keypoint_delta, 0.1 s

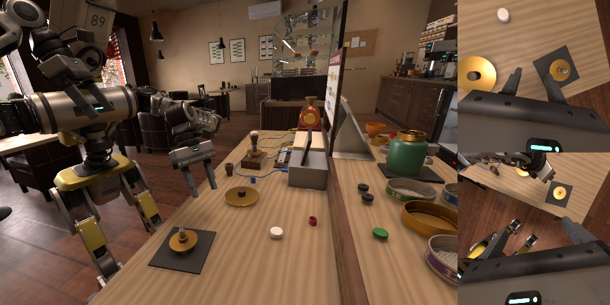R -317 62 506, 41 90 11, 26 0 -97, 110. L -83 284 479, 26 91 -33, -79 0 -61, 48. Base. Camera 406, -2 36 93, 100 6 0

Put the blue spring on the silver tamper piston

L526500539514501505501501519 B500500500
